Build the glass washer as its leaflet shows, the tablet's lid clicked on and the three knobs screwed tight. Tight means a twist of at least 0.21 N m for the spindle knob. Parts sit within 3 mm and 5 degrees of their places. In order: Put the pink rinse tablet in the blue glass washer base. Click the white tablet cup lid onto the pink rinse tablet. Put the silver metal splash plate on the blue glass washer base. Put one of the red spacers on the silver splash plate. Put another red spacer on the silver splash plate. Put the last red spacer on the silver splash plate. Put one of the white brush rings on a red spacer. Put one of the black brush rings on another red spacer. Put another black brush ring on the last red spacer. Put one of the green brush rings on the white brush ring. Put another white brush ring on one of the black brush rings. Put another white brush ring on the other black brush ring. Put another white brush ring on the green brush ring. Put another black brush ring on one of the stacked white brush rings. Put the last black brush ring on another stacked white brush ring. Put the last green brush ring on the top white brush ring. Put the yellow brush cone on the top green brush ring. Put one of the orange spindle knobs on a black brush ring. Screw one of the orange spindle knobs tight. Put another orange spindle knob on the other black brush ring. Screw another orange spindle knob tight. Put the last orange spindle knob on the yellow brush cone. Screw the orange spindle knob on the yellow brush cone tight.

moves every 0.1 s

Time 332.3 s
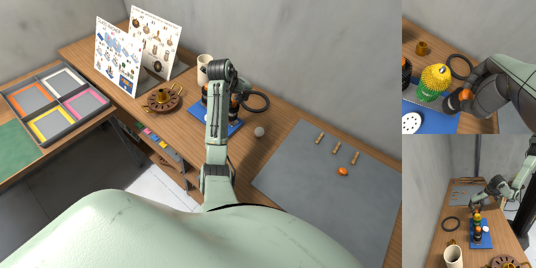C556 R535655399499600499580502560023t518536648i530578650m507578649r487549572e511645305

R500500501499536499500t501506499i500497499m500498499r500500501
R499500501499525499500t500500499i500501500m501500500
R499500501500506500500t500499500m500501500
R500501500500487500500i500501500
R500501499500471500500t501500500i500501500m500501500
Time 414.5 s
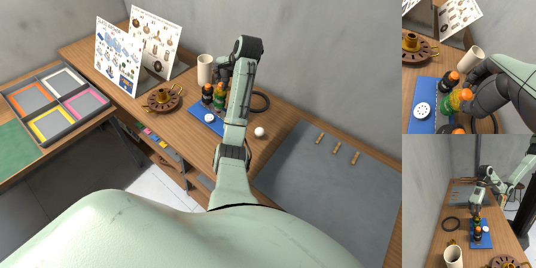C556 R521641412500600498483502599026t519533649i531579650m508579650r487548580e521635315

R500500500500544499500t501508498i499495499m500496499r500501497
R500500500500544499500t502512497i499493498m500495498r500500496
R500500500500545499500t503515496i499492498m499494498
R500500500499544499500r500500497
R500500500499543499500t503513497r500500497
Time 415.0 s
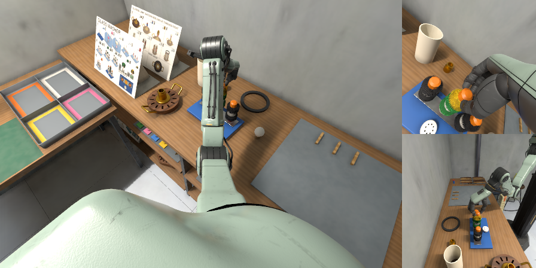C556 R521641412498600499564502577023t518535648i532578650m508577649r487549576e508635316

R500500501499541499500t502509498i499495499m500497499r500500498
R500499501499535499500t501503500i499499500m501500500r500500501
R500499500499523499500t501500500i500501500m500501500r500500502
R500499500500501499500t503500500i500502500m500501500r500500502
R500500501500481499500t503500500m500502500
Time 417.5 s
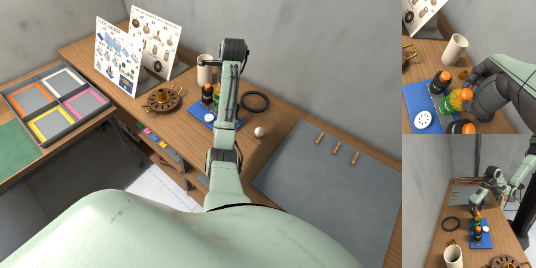C556 R521641412499600498523502597021t514537647i531577649m507577649r487549574e515637314

R500499502500545499500t510523493i498489497m500491497r500501497
R500499502500545499500t511519495i498492498m500493498r500501497
R501500501499544499500t512515496i498494498m500495498r500501497
R501500501499540499500t508508498i498497499m500497499r500500499
R499499502500533498500t501501500i500499500m500501500r500499502
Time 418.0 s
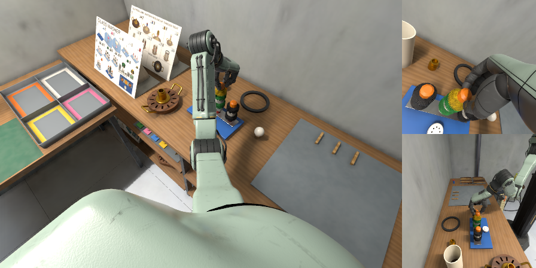C556 R522642412497600499583503556020t512537647i532577650m508575648r487550570e503630320

R498499504500518498500t501499500i501500500m500503501
R498500504499496499500m500504501
R499501502499476500500t503500500i500501499
R500500500499464500500t503500500i500502500m500502500
R501500499500459500500t503497500i500505500m500505500
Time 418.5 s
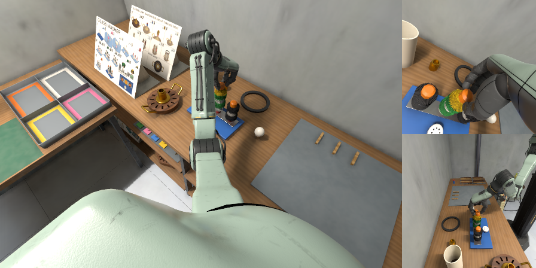C556 R521641412499600498577502564026t512533648i532578649m508578649r487549572e504632318

R501501500500456501500t505495500i499505500m500506500r500500503
R501501500500455501500t506495501i499504501r500500505
R501500500500456501500t505497501m500501501r500500506
R501499499500456501500t502500501
R501499499500456501500r500500503
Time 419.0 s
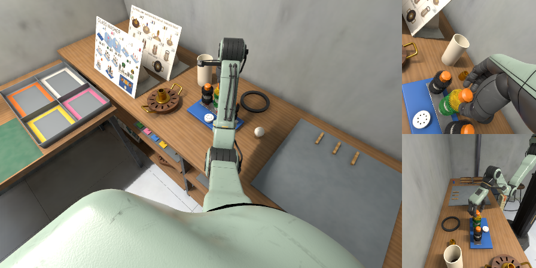C556 R521642412501600498512502599037t519528648i531584650m508584650r487549578e517636314

R501499500500457501500
R501500500500457501500
R501500500500461502500t501504500i499495500m500497500
R501499500500468502500t501506500i499493500m500495500
Rm500495500
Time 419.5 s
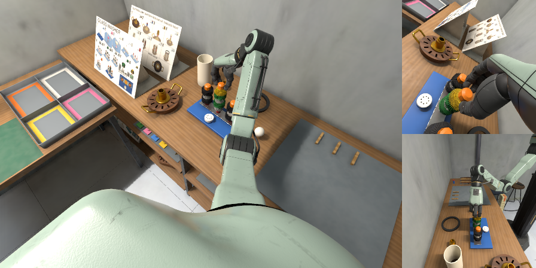C556 R521641412502600499434502575029t519532649i531580651m508581650r487549580e528627320

R500499499500507501500t500503499i500497499m500499499
R500500499500525500500t501511497i499493498m500497498r500500497
R500500499500536500500t502516495i499492497m500495497r500500496
R499499499500542500500t503517495i498490497m500493498
R499499500500544500500t505519494i498489496m500492497r500500497
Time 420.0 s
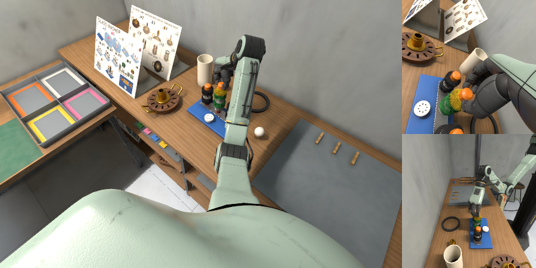C556 R521642412500600498476502597022t515536647i531578650m508578649r487549576e522635315

R500499501500545499500t508520494i498489497m500491497r500500497
R500500500500545499500t511521494i498487496m499489496r500500497
R499499500500545499500t513520495m499493498r500501497
R498499501499545499500t515517496i497489497m500496499r500501497
R496499502499544499500t515513497i497490498m500501501r500501497
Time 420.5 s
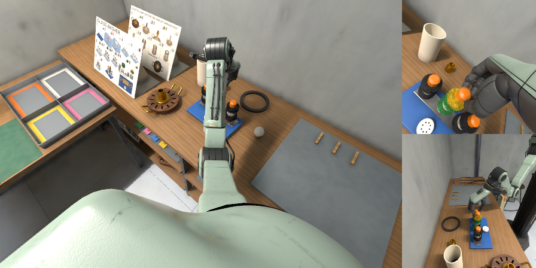C556 R522642412498600498559502581015t511540647i532577650m507570646r487549571e509636316

R495499503500543499500t512508499i498493498r500501497
R493499504500537499500t507503500i500497499m500501500r500500499
R493499505499529499500t501499500i501502500m500498499r500499502
R494499505499518499500t502497500i501503500m500499499
Rt505496501i501503500r500500502
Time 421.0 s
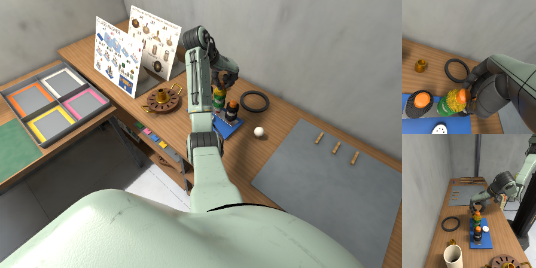C556 R522641412498600500595502532016t506539646i531578650m507571647r487549571e501627323

Rt506499501m500501500
R499500502500500500500t505499500i500502500m500501499
Rt506495501i500505500m500506500r500500501
Rt510493501i499504500m500509501r500499504
Rt512493502m501511502r500499506
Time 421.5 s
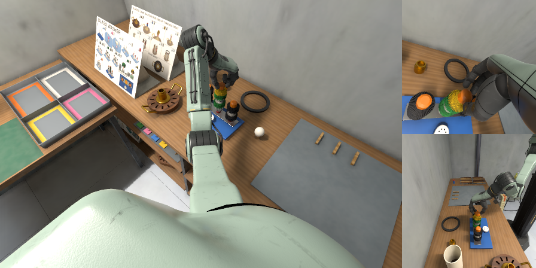C556 R522641412499600500595501531027t511533647i532582649m507576647r487549572e501626323

R499500500499498500500t511494501m501506502r500499506
R499500500499492500500t503498501m501502502
R498500501499484500500t499501500r500500502
R498500501500472500500t497502500
R499500500500462500500
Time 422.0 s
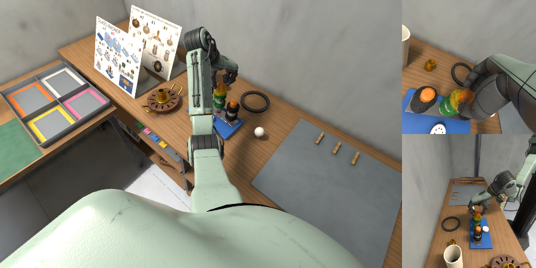C556 R521641413499600498584501554036t520528648i531583649m508584650r487548579e503630320

R501501499500457501500
R501500499500456501500
R501500499500456501500
R500501500500455501500
R500500500501461501500t500502501i500498501m500497500
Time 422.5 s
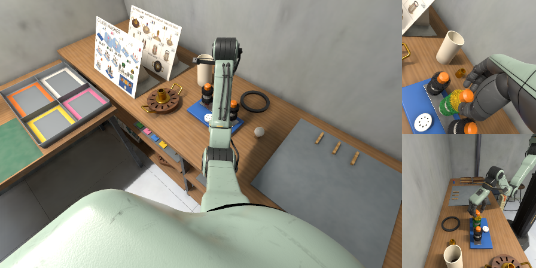C556 R520642412502600497515502599036t520528648i531583649m508584650r487548579e515636314

R501499500501473501500t500504501i500496501m500495500
R501499500500487501500t500504500i500496500m500495500
R500500500500503501500t500502500i500498500m500499500
R499500500500518501500t500508498i499496499m500497499r500500499
R499500500500533501500t501518495i499492498m499494497r500500497
